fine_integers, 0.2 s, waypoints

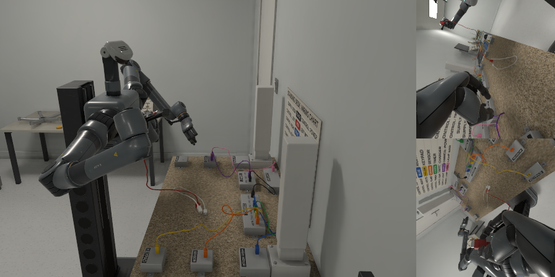R 288 -383 510, -8 97 24, 10 25 -96, 6, tips 16 29 123, 25 59 125, 6 45 64, -14 43 56. L 371 320 179, 55 -11 -83, -2 99 -15, 10, tips 17 -28 124, 25 -65 125, 6 -44 75, -13 -40 66. Base. Camera 497 -1399 808, -3 94 -34, 100 3 0
28754,-38332,50985,-13197,-1345,-318,585,1559,2943,12331,2454,5860,12482,560,4498,6355,-1353,4251,5627,37089,31959,17900,-910,25505,-1871,953,1652,-2839,12360,2511,-6476,12511,560,-4408,7481,-1311,-4024,6630,0,0,0

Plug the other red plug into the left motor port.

29469,-40688,48674,-13225,-1057,-688,0,2059,4643,11831,2353,4160,11782,560,4503,6352,-1340,4237,5644,37127,31958,17885,-911,25514,-1867,965,1676,-2872,12292,2505,-6512,12519,560,-4400,7420,-1333,-4036,6569,-1,-1,4
